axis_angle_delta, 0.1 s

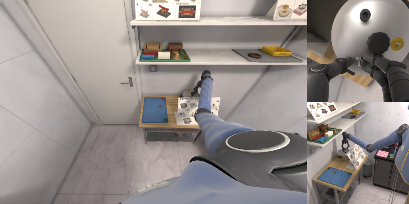R 734 -925 170, 1 0 -100, 100 6 1, 22, tips 0 -23 176, 15 21 178, -15 21 178. Base. Head -26 44. Camera 131 -46 951, 64 -31 -70, -44 -90 0

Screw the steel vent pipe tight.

position: 0.0 -0.1 -0.6; rotation: -0.18 -0.15 -0.97 0.1; gripper: 1.6; thumb: 0.0 0.3 0.0; index: 0.0 -0.4 0.0; middle: 0.0 -0.4 0.0
head: 0.1 0.0
